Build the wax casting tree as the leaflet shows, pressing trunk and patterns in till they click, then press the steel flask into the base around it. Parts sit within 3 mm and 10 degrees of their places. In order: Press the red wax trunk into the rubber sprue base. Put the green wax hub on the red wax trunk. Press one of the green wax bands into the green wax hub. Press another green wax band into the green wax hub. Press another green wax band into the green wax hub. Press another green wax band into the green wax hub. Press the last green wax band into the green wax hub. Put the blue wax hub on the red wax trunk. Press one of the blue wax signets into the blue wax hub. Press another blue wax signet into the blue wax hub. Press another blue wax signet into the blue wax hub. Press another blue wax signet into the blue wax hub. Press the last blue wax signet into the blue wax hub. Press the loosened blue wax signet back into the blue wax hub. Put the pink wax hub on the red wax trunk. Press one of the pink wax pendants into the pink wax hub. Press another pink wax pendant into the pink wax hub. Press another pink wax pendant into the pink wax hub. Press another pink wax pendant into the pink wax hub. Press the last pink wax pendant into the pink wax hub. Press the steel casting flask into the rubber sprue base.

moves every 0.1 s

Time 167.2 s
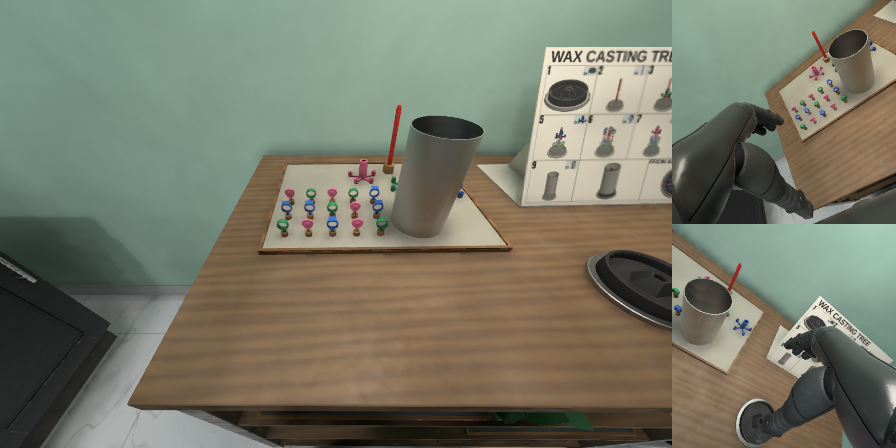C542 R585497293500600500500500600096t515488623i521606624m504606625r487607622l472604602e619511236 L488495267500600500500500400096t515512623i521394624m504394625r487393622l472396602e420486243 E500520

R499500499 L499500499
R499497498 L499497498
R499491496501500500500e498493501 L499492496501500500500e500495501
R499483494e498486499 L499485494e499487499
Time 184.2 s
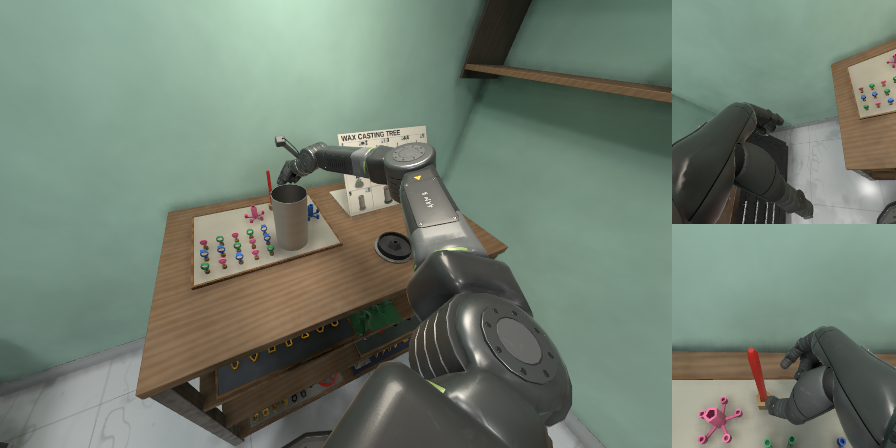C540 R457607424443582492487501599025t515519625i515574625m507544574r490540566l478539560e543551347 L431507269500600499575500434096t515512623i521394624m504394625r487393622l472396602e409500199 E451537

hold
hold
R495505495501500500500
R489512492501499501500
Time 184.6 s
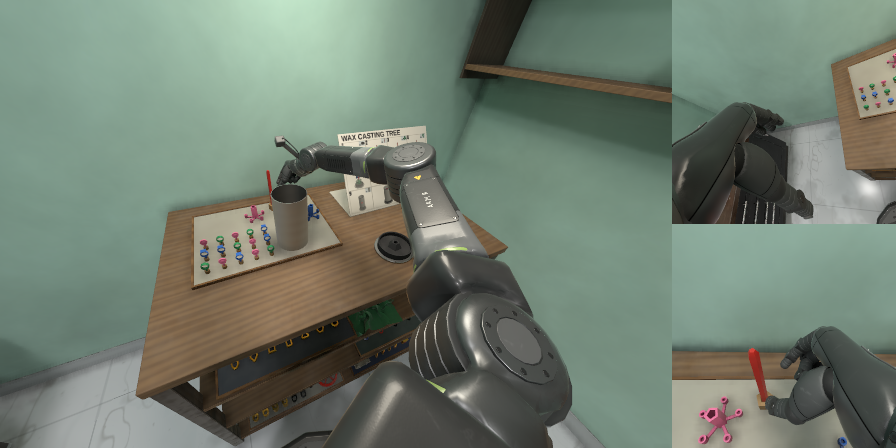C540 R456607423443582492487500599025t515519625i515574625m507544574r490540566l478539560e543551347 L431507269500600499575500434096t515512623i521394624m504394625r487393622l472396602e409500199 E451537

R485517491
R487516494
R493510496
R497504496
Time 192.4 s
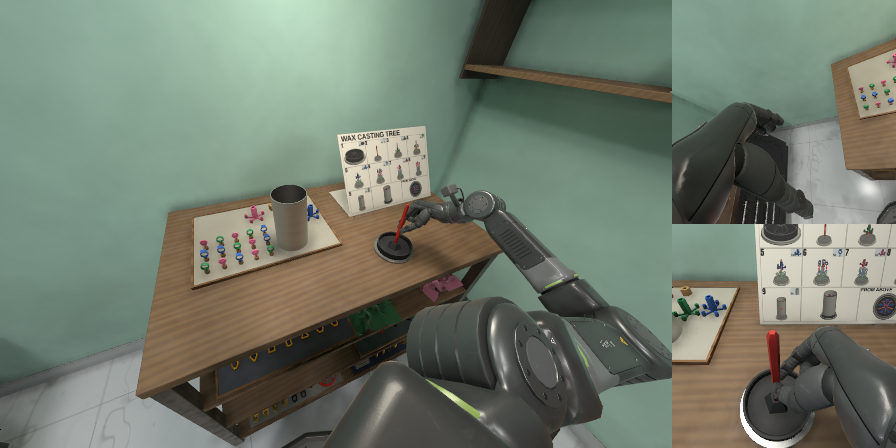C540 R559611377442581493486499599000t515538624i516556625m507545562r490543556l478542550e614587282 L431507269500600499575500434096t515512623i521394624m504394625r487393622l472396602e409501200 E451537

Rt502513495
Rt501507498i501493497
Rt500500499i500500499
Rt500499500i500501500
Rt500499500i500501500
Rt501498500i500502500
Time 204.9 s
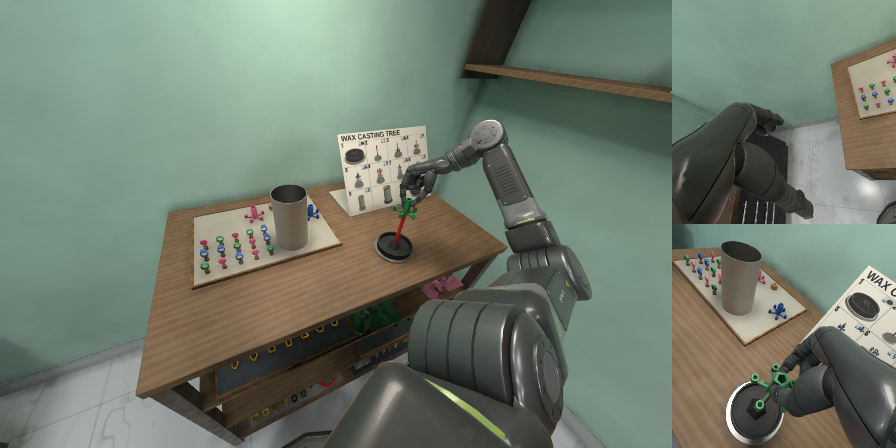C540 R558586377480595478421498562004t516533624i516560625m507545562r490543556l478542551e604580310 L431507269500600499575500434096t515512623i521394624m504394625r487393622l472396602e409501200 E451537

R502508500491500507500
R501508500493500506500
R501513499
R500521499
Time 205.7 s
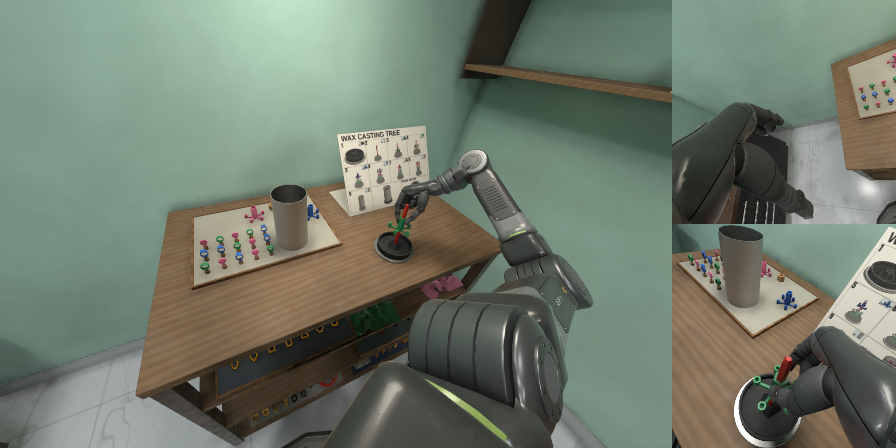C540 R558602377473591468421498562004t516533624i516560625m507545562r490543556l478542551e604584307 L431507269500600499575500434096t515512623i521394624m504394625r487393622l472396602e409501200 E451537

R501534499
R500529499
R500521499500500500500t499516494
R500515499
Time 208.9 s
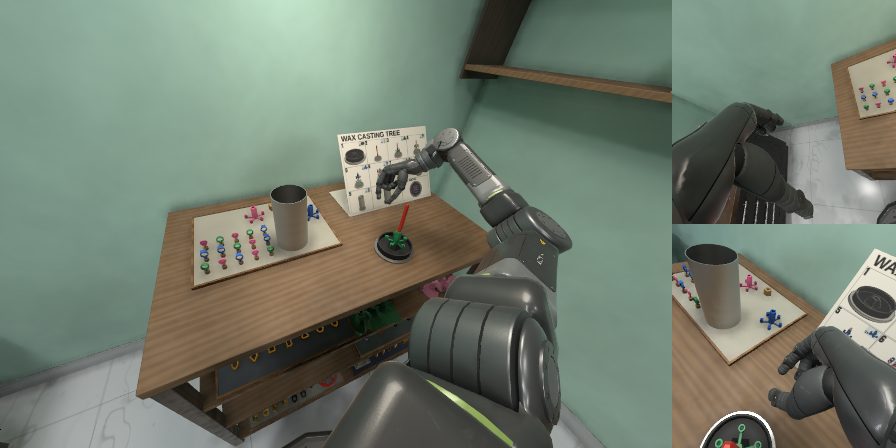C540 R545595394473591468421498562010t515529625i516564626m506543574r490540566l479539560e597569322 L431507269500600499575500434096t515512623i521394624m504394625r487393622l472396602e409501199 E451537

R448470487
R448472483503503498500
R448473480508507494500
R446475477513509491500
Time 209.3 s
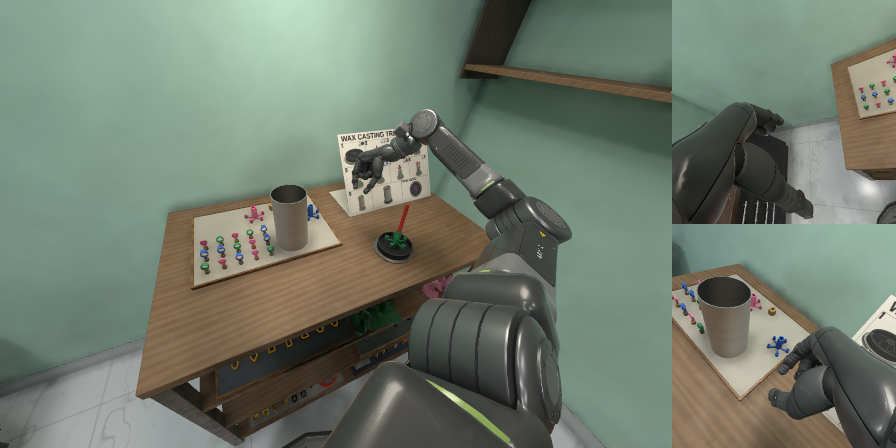C540 R522583388477594475425499566010t515529625i516564626m506543574r490540566l479539560e595566324 L431507269500600499575500434096t515512623i521394624m504394625r487393622l472396602e409501199 E451537

R445477475515510489500
R444480474514511488500
R444483474513511488500
R443487474513511488500
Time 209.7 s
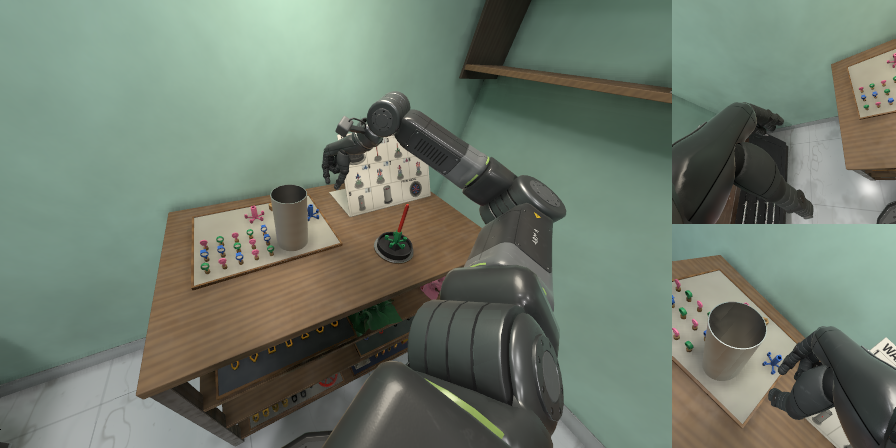C540 R501576380491600496434497575010t515529625i516564626m506543574r490540566l479539560e591557329 L431507269500600499575500434096t515512623i521394624m504394625r487393622l472396602e409501200 E451537

R442491474513511487500e455450526
R441495474512511486500e443445526
R440499475512511486500e430441522
R441507476511511486500e417447517
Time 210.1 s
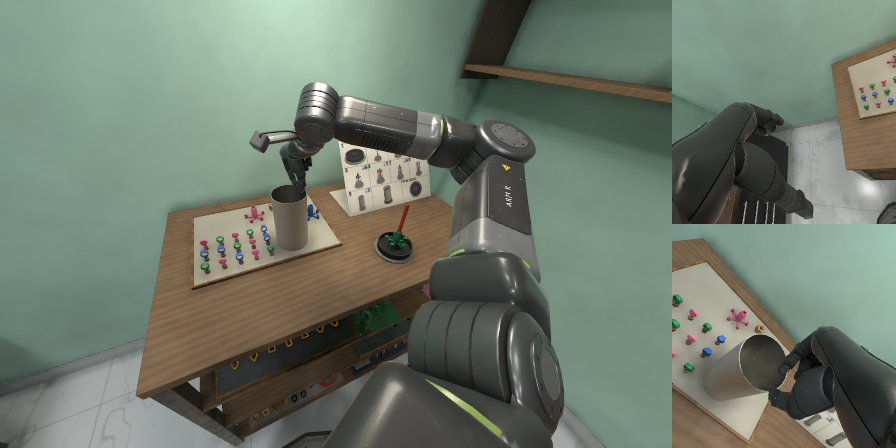C540 R479575371511599512445495584010t515529625i516564626m506543574r490540566l479539560e571537338 L431507269500600499575500434096t515512623i521394624m504394625r487393622l472396602e409500199 E451537

R442512479511511485500e409454510
R443518481510511485500e400467503
R444524484509511485500e397480495
R446531486509511484500
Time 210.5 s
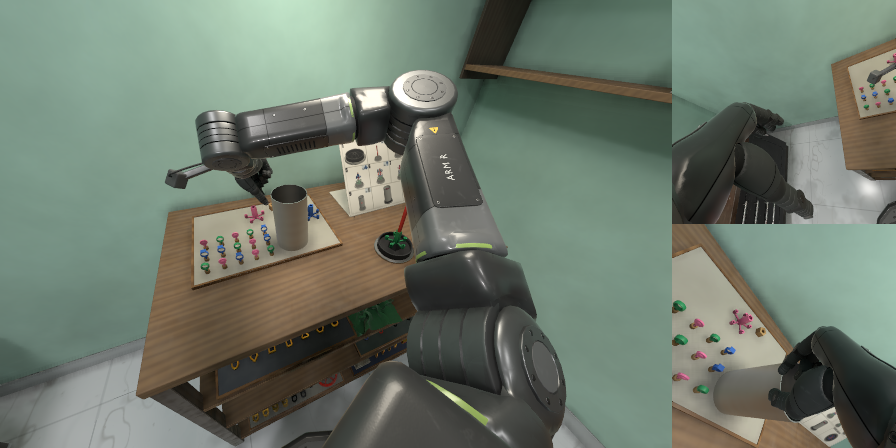C540 R458582365534592521458495590010t515529625i516564626m506543574r490540566l479539560e536523340 L431507269500600499575500434096t515512623i521394624m504394625r487393622l472396602e409500200 E451537

R450536490509510484500
R455543492507508486500
R460548496505506490500
R468551499503503495500e444538485
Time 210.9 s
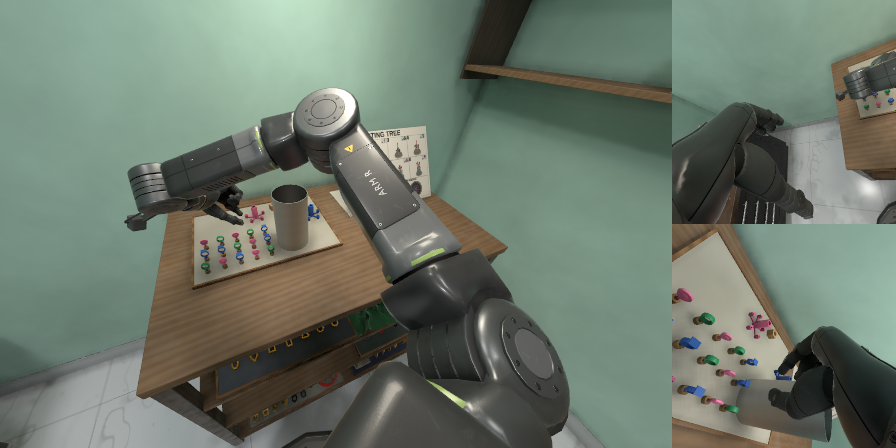C540 R441599364552582524467494594010t515529625i516564626m506543574r490540566l479539560e503530334 L431507269500600499575500434096t515512623i521394624m504394625r487393622l472396602e410500200 E451537

R475553502e459539488
R484547503e474536493
R492538502e485536499
R498524501e492527501
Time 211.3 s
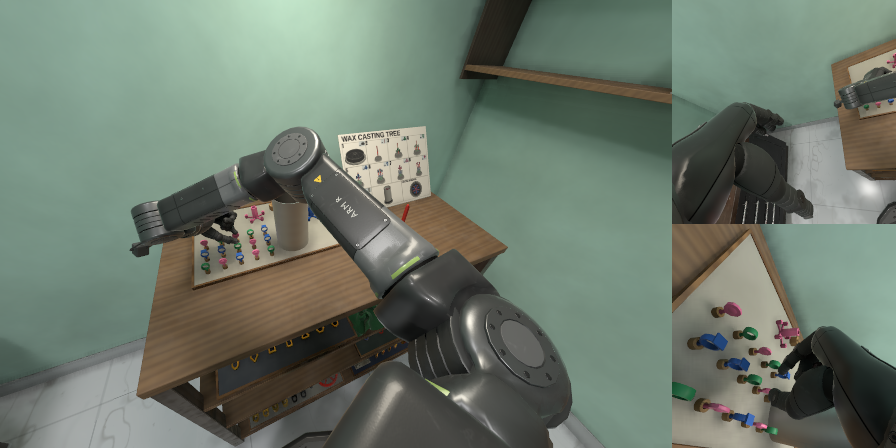C540 R435617365552582524467493594010t515529625i516564626m506543574r490540566l479539560e492543331 L431507269500600499575500434096t515512623i521394624m504394625r487393622l472396602e410500200 E451537

R501512499500500500500e497518501
R501502499e497508499
hold
hold
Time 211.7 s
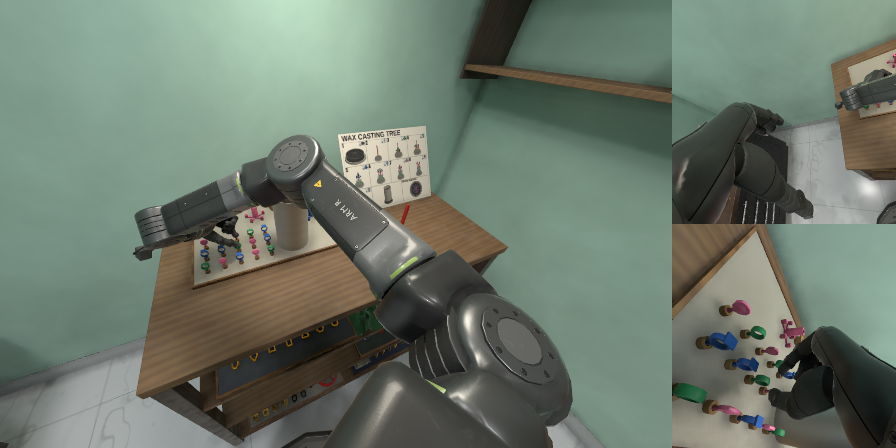C540 R435618365552582524467493594010t515529625i516564626m506543574r490540566l479539560e492546332 L431507269500600499575500434096t515512623i521394624m504394625r487393622l472396602e410500200 E451537

R500506498
R500513498
R500517497
R501515498
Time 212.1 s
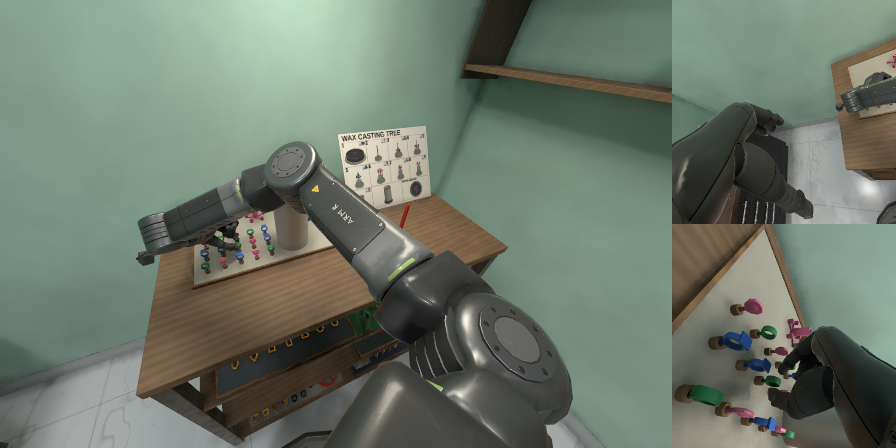C540 R435623364552582524467493594010t515529625i516564626m506543574r490540566l479539560e491549331 L431507269500600499575500434096t515512623i521394624m504394625r487393622l472396602e410500200 E451537

R501510498
hold
hold
Rt500504500i500496500
Rt500506500i500493500
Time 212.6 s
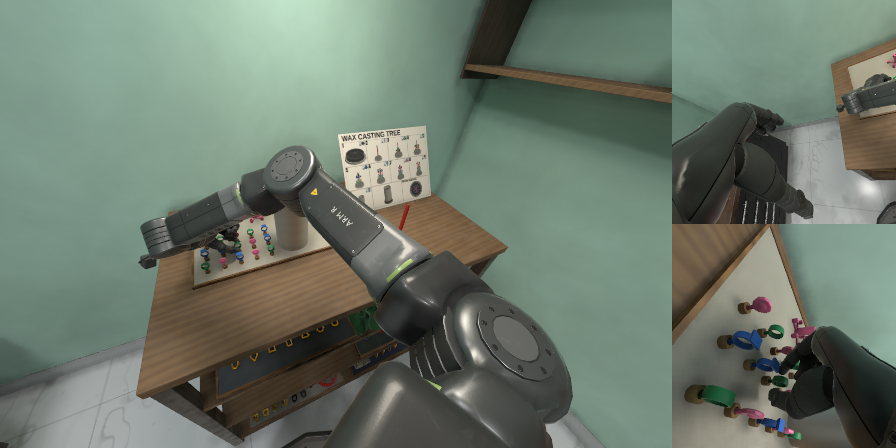C540 R435625364552582524467493594009t515530625i516564626m506543574r490540566l479539560e491551331 L431507269500600499575500434096t515512623i521394624m504394625r487393622l472396602e410500200 E451537

Rt500506500
Rt500505500i501493500
Rt500505500i501493500
Rt500505500i501493499
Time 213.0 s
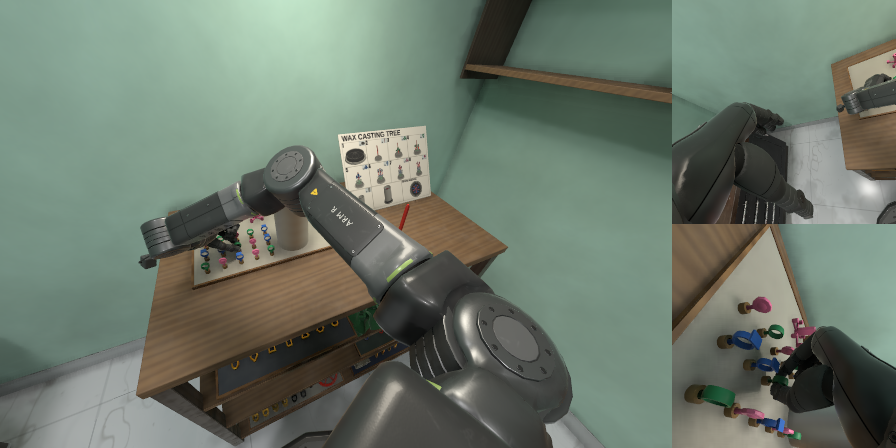C540 R435625364552582524467493594000t515537625i516555626m506543574r490540566l479539560e491551331 L431507269500600499575500434096t515512623i521394624m504394625r487393622l472396602e410500200 E451537

R501498499t500505500
R501492499t500502499
R501484498t500506498i501493498m500500499r500500499l500500499
R500480498t501510496i502488496m500500497r500500497l501500497
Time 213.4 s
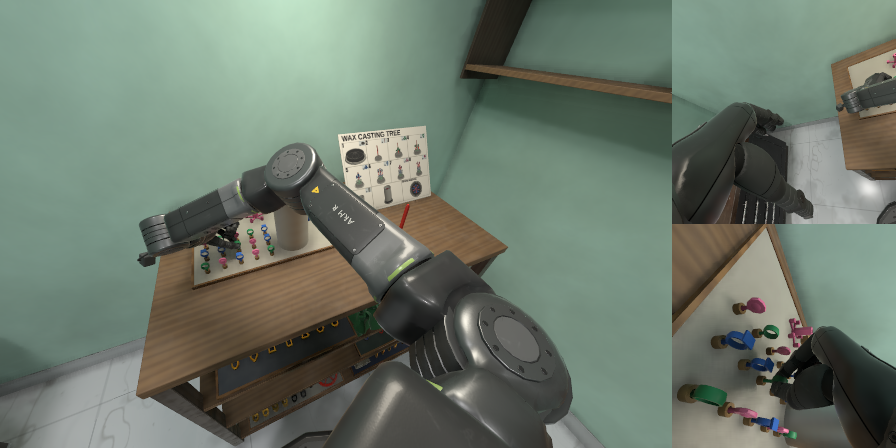C540 R435622365552582524467493594000t515539625i516552626m506543574r490540566l478539559e491549331 L431507269500600499575500434096t515512623i521394624m504394625r487393622l472396602e410500200 E451537

R500482498t501512496i502487495
R501489499t501508497i501493497m500500497r500500497l501501497
Rt501506498i501495498m500500497r500500497
Rm500500497r500500497l500500498
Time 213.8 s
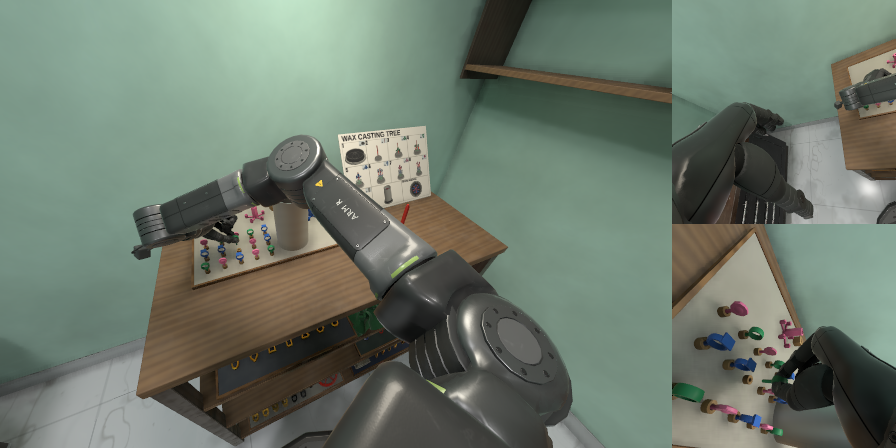C540 R435617365552582524467493594000t515539624i517551625m506543571r490540562l479540556e492547332 L431507269500600499575500434096t515512623i521394624m504394625r487393622l472396602e410500200 E451537

Ri501494498m500500497r500500497l500500498
Rm500500497r500501498
R502495497l500501499
R505487496m500501498r499501499l500501499e501492499
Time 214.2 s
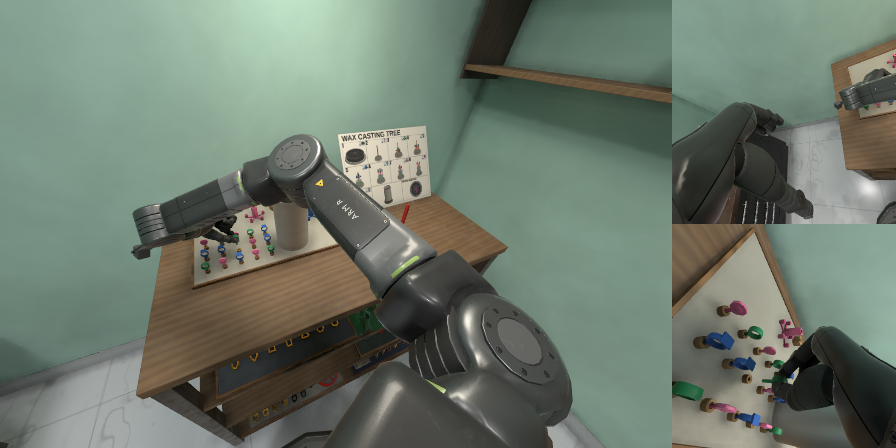C540 R436616364552582524467493594000t515539624i517551625m506543566r490541559l479540553e493546332 L431507269500600499575500434096t515512623i521394624m504394625r487393622l472396602e410500200 E451537

R514481491500499501500r499501499
R528480485
R542483480500498500500
R552486478t500508497i501492497m500500499r500501499e537482515 Le498503504
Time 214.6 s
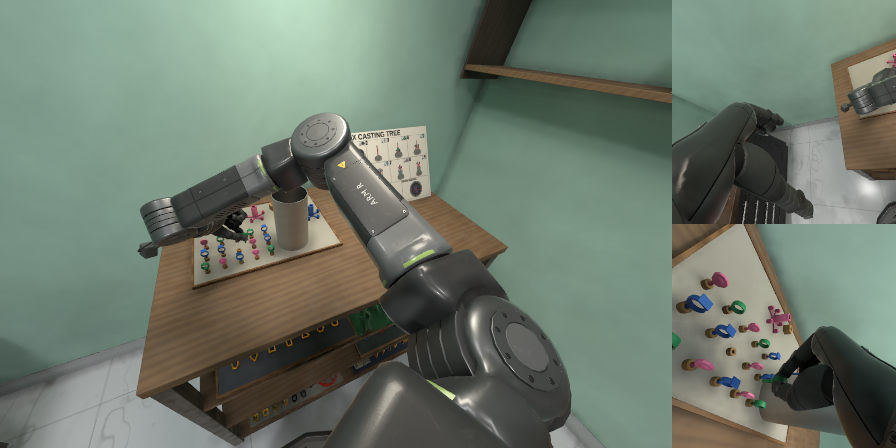C540 R447609359551582526465493593000t515539624i517551625m506544565r490542558l478541553e501539336 L431507269500600499575500434096t515512623i521394624m504394625r487393622l472396602e410500200 E451537

R557490480500498499500t501509497i502490497r500501498l500501499e540485514
R559493483t501510497i502489496m500500498e542489513
R559496488500499499500t501512496i502488495l500501499e546494513
R561499493500499499500t501513495i502487494m500501499r500501499l500500499e548498511
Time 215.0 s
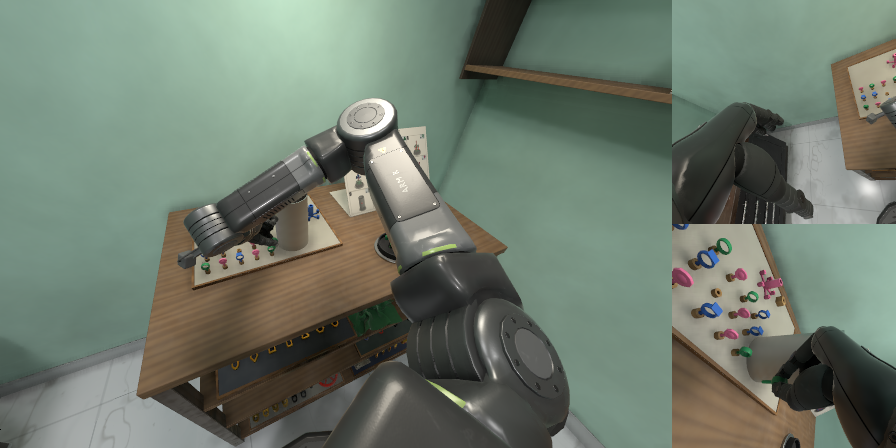C540 R466607354550582527463492592000t515539624i517550625m506544564r490542557l478542552e519533341 L431507269500600499575500434096t515512623i521394624m504394625r487393622l472396602e409501200 E451537

R561501500500499499500t502514495i503487495e552500509
R560502506500499499500
R559504511500499499500m500500499
R558505515500498499500t501511496i496490496e570525502
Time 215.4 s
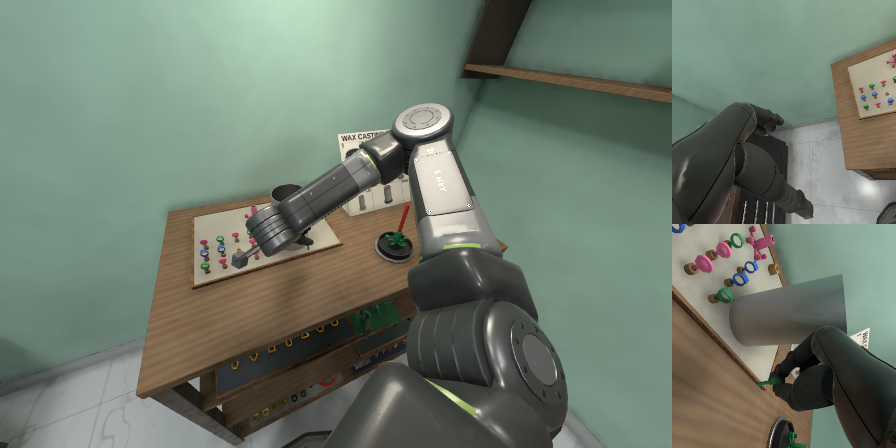C540 R493608357550582528461493592000t514540624i523548625m506545563r490543556l478542551e543534344 L431507269500600499575500434096t515512623i521394624m504394625r487393622l472396602e410501200 E451537

R556506519t502510497i495493497e575538497
R555506523500498500500t504511496i497490495e576545488
R553507526t506514495i502488495e572543480
R553504528501498500500t504514495e567537470
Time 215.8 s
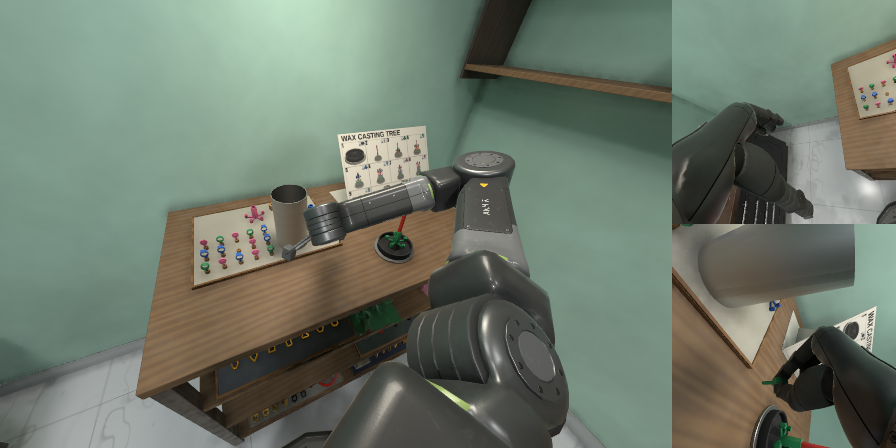C540 R513610366549582529458493591000t512540624i517549625m506545562r490543556l478542551e574550339 L431507269500600499575500434096t515512623i521394624m504394625r487393622l472396602e409500200 E451537

R554503528i502488495e560532465
R554500527501498499500e553527462
R556500523e547523459
R556499519501498499500
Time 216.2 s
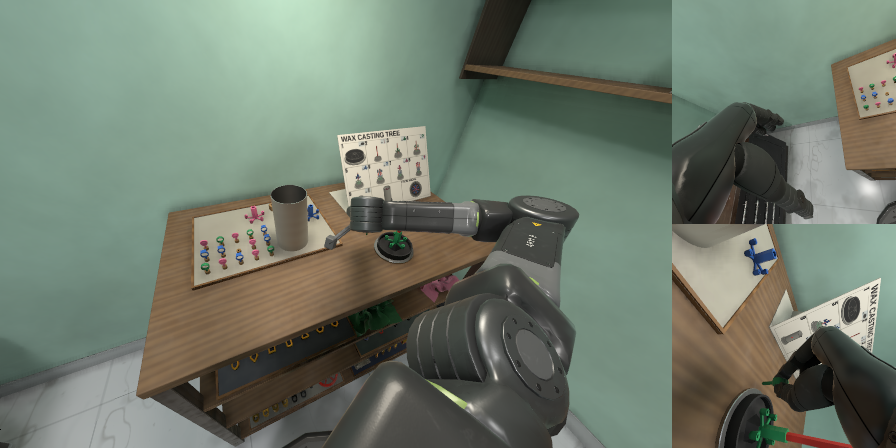C540 R534611377549581530456493590000t512540624i517549625m506545562r490543556l478542551e597563323 L431507269500600499575500434096t515512623i521394624m504394625r487393622l472396602e409501200 E451537

R552498513
R543497507
R529502501
R515509499
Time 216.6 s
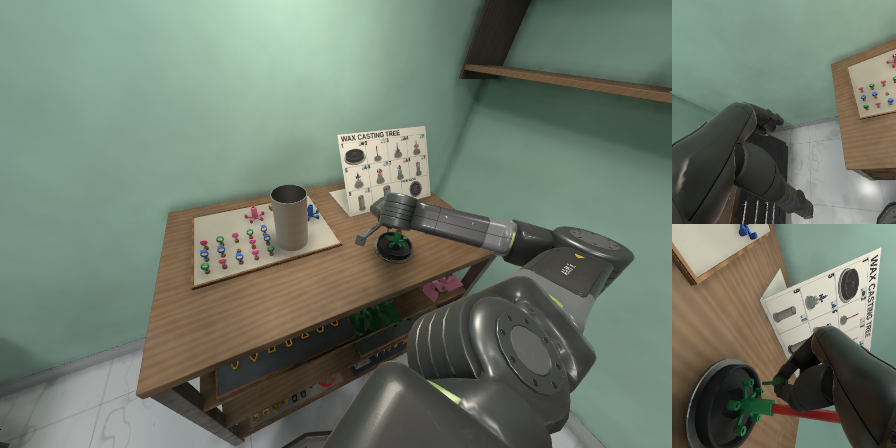C540 R549611380549581531456492589000t512540624i517549625m506545562r490543556l478542551e608568308 L431507269500600499575500434096t515512623i521394624m504394625r487393622l472396602e409501200 E451537

R505511498t504509497i501492497
Rt504506499i501496499m500500501
Rr500499501l501500501
R500500498i501495498m500499502
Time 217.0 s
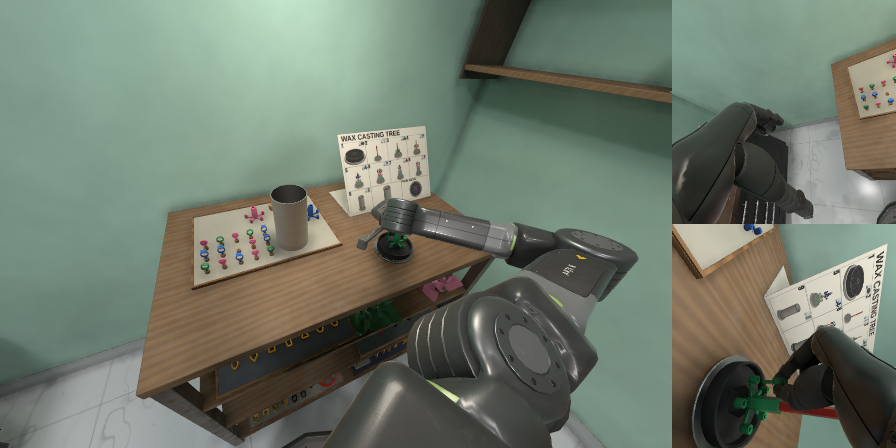C540 R550614380549581532455492589000t512539624i517550625m506545563r490543557l478542552e609568307 L431507269500600499575499434096t515512623i521394624m504394625r487393622l472396602e409501200 E451537

Rt503507498
R500500499500501500500r500500501
R498501500501507501500m500500501l500499501
R498503500502513502500
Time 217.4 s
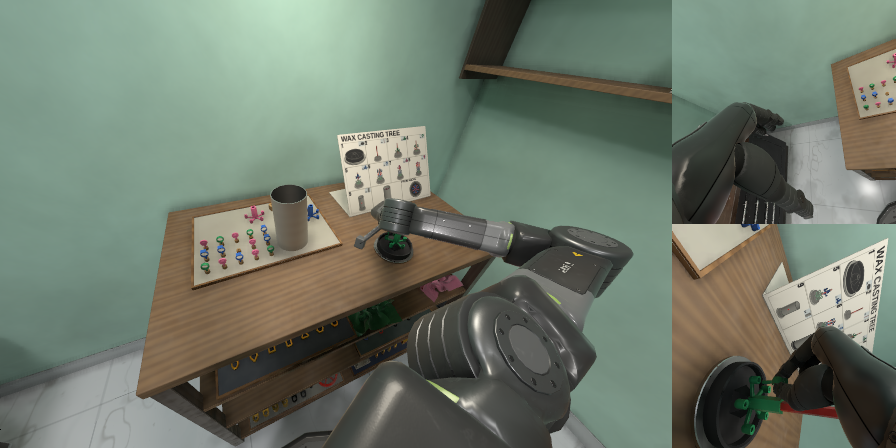C540 R550614380550581529461492592000t513539624i517550625m506544565r490542558l478541553e608568308 L431507269500600499575500434096t515512623i521394624m504394625r487393622l472396602e409501200 E451537

R498506499502511501500
R499508499e491500513
R500509498e496500507
R501508499
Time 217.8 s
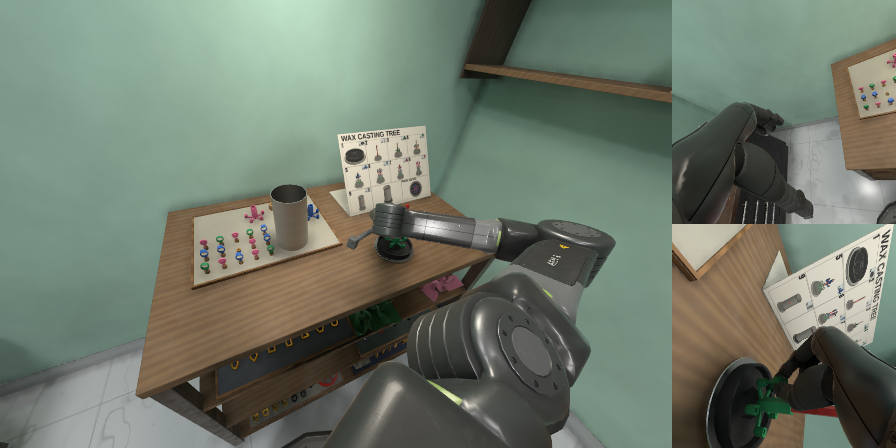C540 R549617380552581527467490594000t513539624i517550625m506544565r490542558l478541553e606568312 L431507269500600499575500434096t515512623i521394624m504394625r487393622l472396602e409501200 E451537

R501505499
Rt503507498i501494498
R501500499t503509497i501492497m500500499r500500499l501501499
R501498499t504510497i502491497
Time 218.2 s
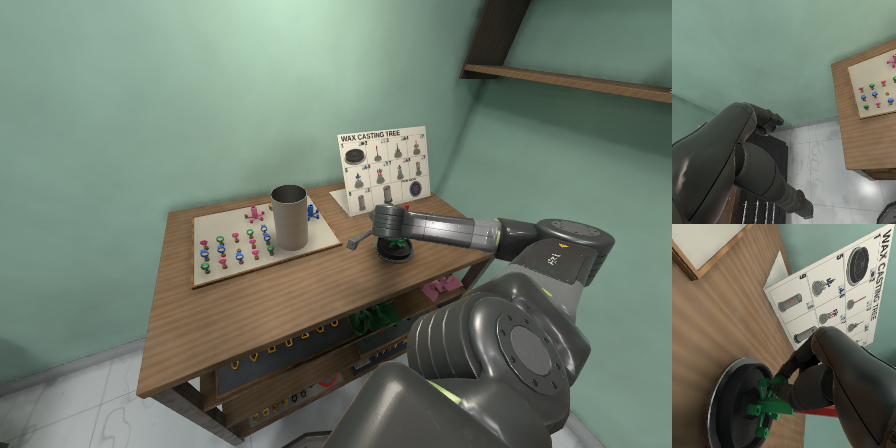C540 R550618380552581527467490594000t512539624i517550625m506544565r490542558l478541552e605567313 L431507269500600499575500434096t515512623i521394624m504394625r487393622l472396602e409501200 E451537

R501497499t504511496i502489496m500501498r500501498l500501499
Rt503510497i501491497l500500499
Rt502507498i500495498
Rm500500501r500500501l501500500
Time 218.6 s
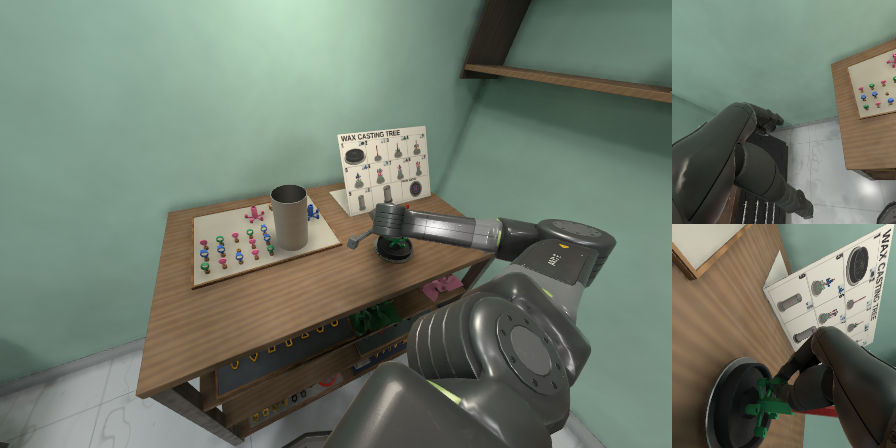C540 R550617380552581526467490594000t513538624i517549625m506545563r490543556l478542551e606567312 L431507269500600499575500434096t515512623i521394624m504394625r487393622l472396602e409501200 E451537

Rt503508498r500499501l501500501
Ri500497499m500499502
hold
hold
